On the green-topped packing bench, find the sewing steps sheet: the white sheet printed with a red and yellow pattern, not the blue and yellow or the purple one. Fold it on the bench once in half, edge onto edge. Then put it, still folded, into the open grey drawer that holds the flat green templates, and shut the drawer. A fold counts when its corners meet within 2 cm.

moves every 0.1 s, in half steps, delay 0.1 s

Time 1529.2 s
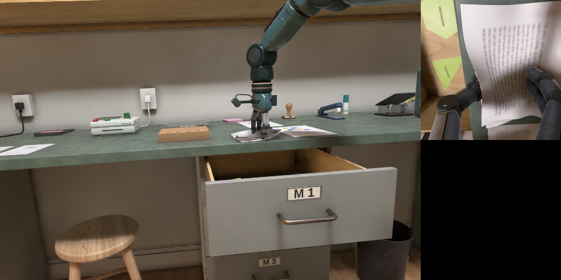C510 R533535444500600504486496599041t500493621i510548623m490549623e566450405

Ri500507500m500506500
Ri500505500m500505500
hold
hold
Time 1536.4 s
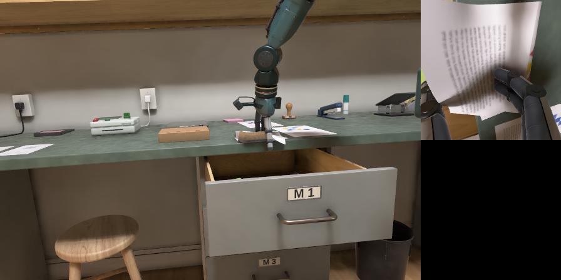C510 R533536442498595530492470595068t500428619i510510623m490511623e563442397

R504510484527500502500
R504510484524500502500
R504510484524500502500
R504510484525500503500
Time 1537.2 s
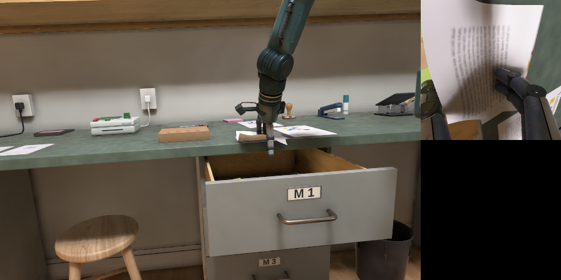C510 R533536440497587548492452587068t500428619i510511624m490511624e558440391

hold
hold
hold
hold
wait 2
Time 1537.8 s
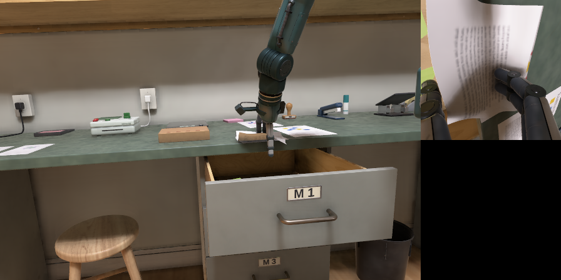C510 R533536440497588548492452587068t500428619i510511624m490511624e558440391

hold
hold
hold
hold
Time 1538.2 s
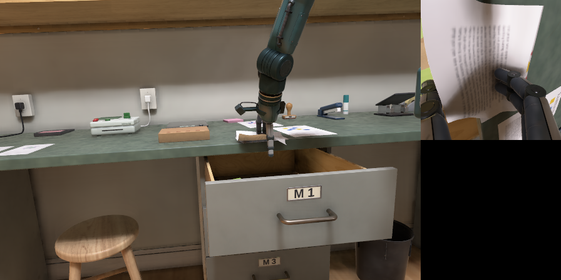C510 R533536440497587548492452587068t500428619i510511624m490511624e558440391

hold
hold
hold
hold
hold
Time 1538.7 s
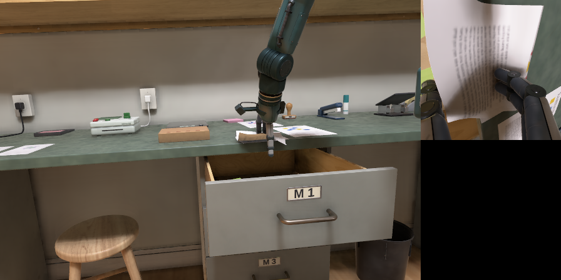C510 R533536440497587548492452587068t500428619i510511624m490511624e558440391

hold
hold
hold
hold
R504506496513500501500
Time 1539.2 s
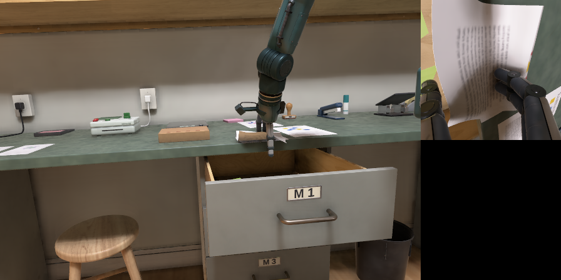C510 R533536440497587548492452587068t500428619i510511624m490511624e558440391

R506510494525500503500
R503512494530500504500
R501512496527500504500
R501510499516500504500
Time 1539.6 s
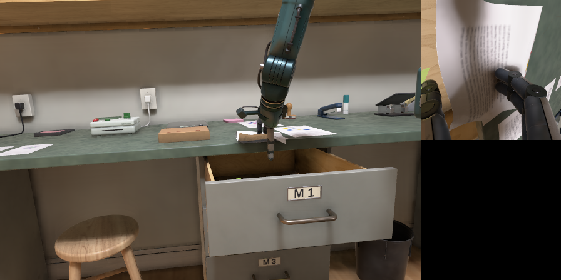C510 R533537440495579561493439579069t500428618i510512624m490511624e556441390

hold
R503506500
R503506500500500500500
hold
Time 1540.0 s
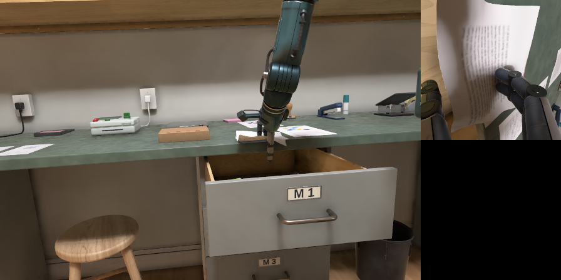C510 R533537440494574567494433574069t500428619i510512624m490512624e554443389

hold
R503508492510500501500
R504510484521500502500
R503510483523500500500m500497499e482520482
